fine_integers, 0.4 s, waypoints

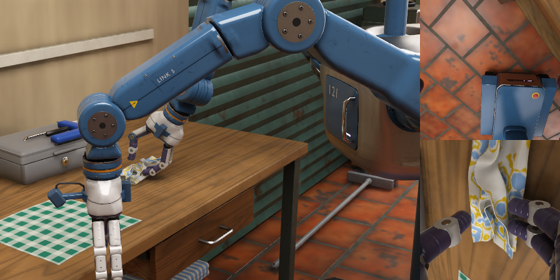R 532 -343 38, 49 -30 -82, -70 43 -57, 34, tips 0 -26 145, 12 25 147, -12 25 146. L 660 225 70, 0 0 -100, 0 -100 0, 126, tips 0 75 145, 12 -74 147, -12 -74 147. Camera 717 1200 567, -21 -93 -29, -98 22 1
53249,-34289,3838,-13472,23939,-7492,3409,0,-2642,14519,1152,2475,14656,-1152,2479,14645,65971,22529,7009,-31409,-14,-15,12610,0,7515,14544,1151,-7409,14653,-1152,-7409,14652

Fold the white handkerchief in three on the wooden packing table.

54456,-33940,3894,-13478,23951,-7490,3396,0,-2651,14516,1151,2482,14650,-1151,2462,14636,66019,22529,7011,-31408,-13,-37,12610,0,7515,14544,1151,-7409,14652,-1152,-7409,14653
